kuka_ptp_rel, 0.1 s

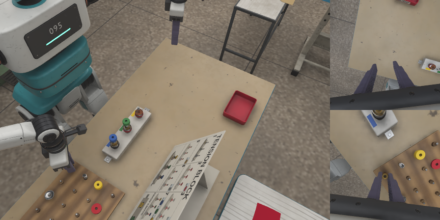R joints 108 58 -124 127 -94 70 14, 349 -245 35, 0 0 -100, 80 -60 0, 18. L joints 122 73 -103 115 106 -102 71, 374 351 219, 0 0 -100, 49 -87 0, 50. Torso joints 379. Base. Camera 801 -361 915, -30 48 -83, 82 58 3

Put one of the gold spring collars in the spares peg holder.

R: PTP_REL {A1 -0.07, A2 0.10, A3 -0.06, A4 0.06, A5 -0.15, A6 -0.05, A7 0.01}
R: GRIP(13.8)
